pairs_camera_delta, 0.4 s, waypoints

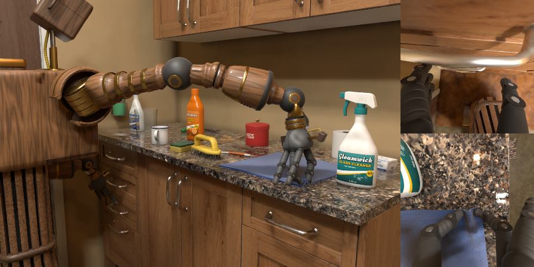R 304 131 1010, 16 99 -2, -78 11 -62, 19, tips 0 -17 145, 23 103 129, 0 19 146, -23 103 129. L -477 338 1813, 37 81 45, 64 13 -76, 126, tips 0 76 145, 23 -74 147, 0 -74 147, -23 -74 147. Camera 1227, 0 -99 -17

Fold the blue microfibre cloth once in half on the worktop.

R: position x=+5 y=+5 z=+4 rotation rx=+0.0 ry=+0.0 rz=+0.3 grip=-11 thumb thumb_x=+0 thumb_y=+6 thumb_z=+0 index index_x=+0 index_y=+1 index_z=+0 middle middle_x=+0 middle_y=-5 middle_z=+0 ring ring_x=+0 ring_y=+1 ring_z=+0 | L: position x=+1 y=+0 z=+0 rotation rx=+0.1 ry=+0.0 rz=+0.1
